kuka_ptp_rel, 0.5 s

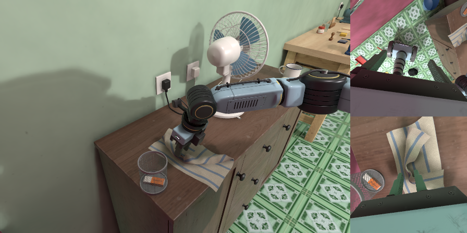R joints 74 46 -77 54 69 -75 51, 595 -478 849, 20 -17 -97, -67 -74 -1, 28. L joints 133 1 -105 66 -46 97 -118, 421 -32 1201, 0 0 -100, 0 -100 0, 110. Torso joints 243. Camera 626 23 1337, -1 -81 -58, -100 0 2

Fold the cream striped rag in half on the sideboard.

R: PTP_REL {A1 3.31, A2 -7.76, A3 4.94, A4 -22.63, A5 3.18, A6 -9.10, A7 15.58}
L: PTP_REL {A1 0.00, A2 -0.08, A3 0.00, A4 -0.09, A5 0.00, A6 0.03, A7 0.00}
